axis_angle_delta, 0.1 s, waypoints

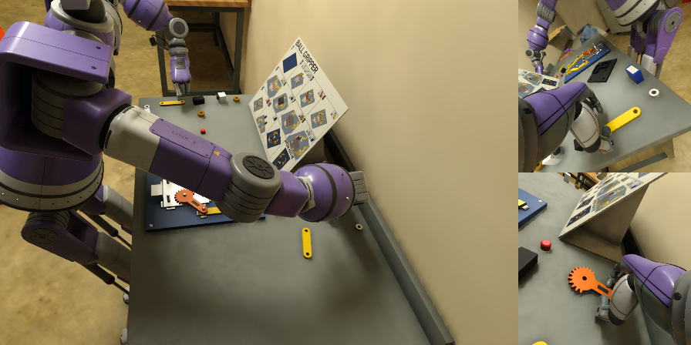R 599 -150 839, 0 0 -100, 35 94 0, 7, tips 18 31 106, 18 62 108, 6 44 63, -10 42 57. L 224 391 872, 0 0 -100, -7 100 0, 17, tips 17 -24 107, 17 -70 107, 6 -44 74, -10 -41 66. Base. Camera 213 -702 1575, 22 68 -70, 97 -21 10

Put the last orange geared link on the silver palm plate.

right position: 0.0 0.0 1.8; rotation: 0.05 0.21 0.98 0.6; gripper: 0.0; thumb: 0.1 0.9 -0.3; index: 0.2 -0.9 -0.4; middle: 0.0 0.0 0.0; ring: 0.0 0.0 -0.1
left position: 0.1 0.0 0.0; rotation: -0.07 -0.39 -0.92 0.4; gripper: 1.7; thumb: 0.0 -0.1 0.0; index: 0.0 0.0 0.0; middle: 0.0 0.0 0.0; ring: 0.0 0.0 -0.1
base: 0.0 0.0 0.0
